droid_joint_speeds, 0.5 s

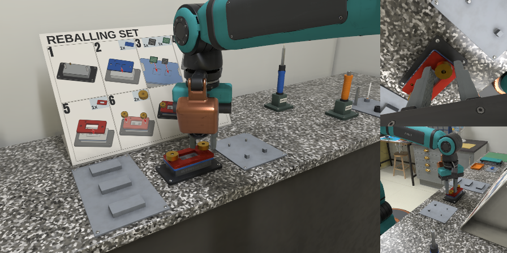R joints -20 -2 102 0 79 -139, 605 200 957, 1 0 -100, -35 -94 -1, 31. Camera 81 338 1228, 90 -19 -40, -22 -97 -3

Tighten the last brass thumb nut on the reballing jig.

[-0.01, 0.00, 0.00, -0.01, 0.01, -0.42, 0.72]
